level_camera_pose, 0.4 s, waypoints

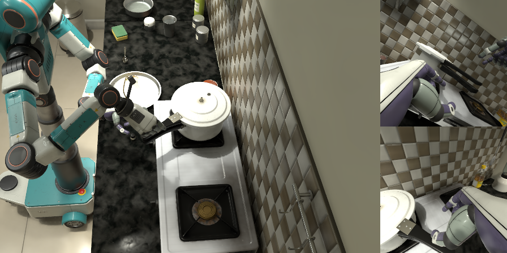R -58 1085 873, 38 82 43, 72 4 -70, 26, tips 15 16 122, 15 79 123, 6 36 86, -9 32 78, -18 33 70. L -159 1220 953, 58 17 -79, -80 26 -53, 21, tips 15 -19 122, 16 -74 123, 6 -36 87, -9 -31 78, -18 -32 70. Camera 1451, 4 78 62, 100 -5 0
R485771468538582543572504430026t500500500i500500500m500500500r500500500l500500500 L460805488558517421420526447021t500500500i500500500m500500500r500500500l500500500

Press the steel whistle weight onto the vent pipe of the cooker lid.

R481769454538582543572504430026l500500501 L460810495550535421414525456013t500495500i500505500m500500499r500500499l501500500
